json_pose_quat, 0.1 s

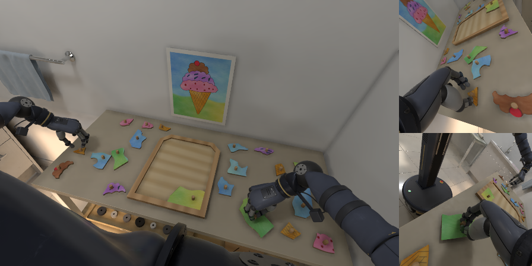R 392 -301 24, 0 0 -100, -35 94 0, 0, tips 15 40 124, 24 59 126, 6 50 123, -10 42 56, -22 42 51. L 488 436 47, 0 -1 -100, -49 87 -1, 25, tips 15 -27 124, 23 -67 125, 6 -67 125, -10 -40 66, -21 -39 60. Base. Camera 62 -170 656, 71 16 -68, 25 -97 4
{"right": {"position": [0.392, -0.301, 0.024], "rotation": [0.001, 0.175, -0.984, 0.002], "gripper": 0.000, "thumb": [0.015, 0.040, 0.124], "index": [0.024, 0.059, 0.126], "middle": [0.006, 0.050, 0.123], "ring": [-0.010, 0.042, 0.056], "little": [-0.022, 0.042, 0.051]}, "left": {"position": [0.488, 0.436, 0.047], "rotation": [0.001, -0.254, 0.967, -0.003], "gripper": 0.025, "thumb": [0.015, -0.027, 0.124], "index": [0.023, -0.067, 0.125], "middle": [0.006, -0.067, 0.125], "ring": [-0.010, -0.040, 0.066], "little": [-0.021, -0.039, 0.060]}, "base": [0.000, 0.000, 0.000]}

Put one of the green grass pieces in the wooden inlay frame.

{"right": {"position": [0.392, -0.301, 0.043], "rotation": [0.000, 0.176, -0.984, 0.001], "thumb": [0.017, 0.050, 0.120], "index": [0.022, 0.049, 0.123], "middle": [0.006, 0.051, 0.124], "ring": [-0.010, 0.043, 0.056], "little": [-0.022, 0.042, 0.050]}}
